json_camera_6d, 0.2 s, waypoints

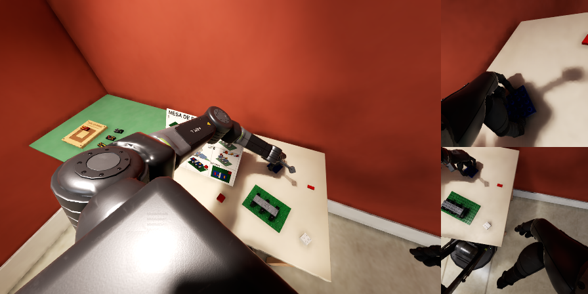R 471 279 319, -59 67 45, 47 -18 87, 96, tips 15 -12 123, 21 106 124, 4 106 125, -13 107 122, -28 104 102. L 307 105 823, 0 62 78, -75 52 -41, 39, tips 14 -10 119, 16 -83 120, 7 -44 69, -10 -41 61, -22 -40 55. Base. Head 40 52. Camera 724, 0 -62 -79
{"right": {"position": [0.471, 0.279, 0.319], "rotation": [-0.660, -0.722, 0.206, 0.465, -0.178, 0.867], "gripper": 0.096, "thumb": [0.015, -0.012, 0.123], "index": [0.021, 0.106, 0.124], "middle": [0.004, 0.106, 0.125], "ring": [-0.013, 0.107, 0.122], "little": [-0.028, 0.104, 0.102]}, "left": {"position": [0.307, 0.105, 0.823], "rotation": [0.659, 0.591, -0.466, -0.752, 0.516, -0.410], "gripper": 0.039, "thumb": [0.014, -0.010, 0.119], "index": [0.016, -0.083, 0.120], "middle": [0.007, -0.044, 0.069], "ring": [-0.010, -0.041, 0.061], "little": [-0.022, -0.040, 0.055]}, "base": [0.000, 0.000, 0.000], "head": [0.697, 0.908]}

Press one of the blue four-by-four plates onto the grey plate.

{"right": {"position": [0.471, 0.279, 0.319], "rotation": [-0.662, -0.721, 0.204, 0.466, -0.183, 0.865], "gripper": 0.096, "thumb": [0.015, -0.012, 0.123], "index": [0.021, 0.106, 0.124], "middle": [0.004, 0.106, 0.125], "ring": [-0.013, 0.107, 0.122], "little": [-0.028, 0.104, 0.102]}, "left": {"position": [0.307, 0.102, 0.819], "rotation": [0.660, 0.593, -0.461, -0.751, 0.518, -0.409], "gripper": 0.033, "thumb": [0.014, -0.013, 0.119], "index": [0.015, -0.079, 0.120], "middle": [0.007, -0.044, 0.068], "ring": [-0.010, -0.040, 0.060], "little": [-0.021, -0.040, 0.055]}, "base": [0.000, -0.001, 0.001], "head": [0.696, 0.908]}
